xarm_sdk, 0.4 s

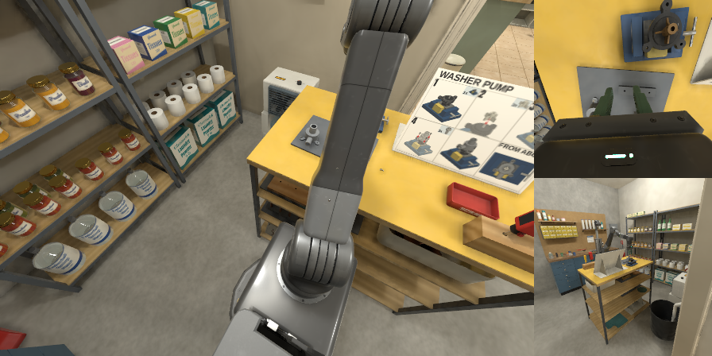R 668 86 1045, 6 1 -100, 9 -100 0, 36. Base. Head 29 54. Camera -104 36 1518, 51 28 -81, 48 -88 0
arm.set_servo_cartesian([667.6, 85.8, 1045.5, -179.8, -3.7, 5.3])
arm.set_gripper_position(278)
base.move(0.0, 0.0, 0.0)
head.move(28.6, 54.4)

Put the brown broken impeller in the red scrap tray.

arm.set_servo_cartesian([742.1, 30.0, 1067.6, -179.7, -0.9, 5.3])
head.move(28.5, 54.3)
